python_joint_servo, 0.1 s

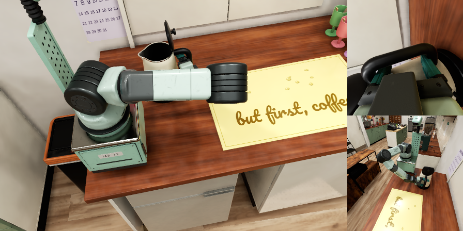R joints 20 79 41 124 82 33 -102, 274 296 1024, -18 95 -24, 8 -23 -97, 81. Camera 210 -570 1819, 0 60 -80, 99 -13 -9
arm.servo_j([0.343, 1.378, 0.711, 2.165, 1.436, 0.575, -1.777])
arm.gripper.move(0.081)

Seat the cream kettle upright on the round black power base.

arm.servo_j([0.337, 1.384, 0.700, 2.156, 1.423, 0.583, -1.748])
arm.gripper.move(0.088)
